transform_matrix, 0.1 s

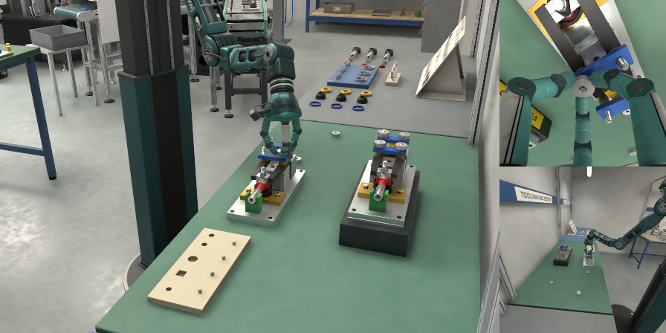R 580 -99 129, 0 0 -100, -79 62 1, 21, tips 0 -18 151, 16 9 152, -17 10 152. Base. Camera 1447 -1064 699, -65 63 -43, 70 71 -2
matrix: -0.618 -0.786 -0.004 0.580 -0.786 0.618 0.003 -0.099 0.000 0.006 -1.000 0.129; gripper: 0.021; thumb: 0.000 -0.018 0.151; index: 0.016 0.009 0.152; middle: -0.017 0.010 0.152
base: 0.000 0.000 0.000

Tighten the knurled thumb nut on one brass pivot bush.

matrix: -0.896 -0.444 0.002 0.581 -0.444 0.896 -0.002 -0.101 -0.001 -0.003 -1.000 0.132; gripper: 0.006; thumb: 0.000 -0.008 0.147; index: 0.000 0.000 0.143; middle: -0.001 0.001 0.144
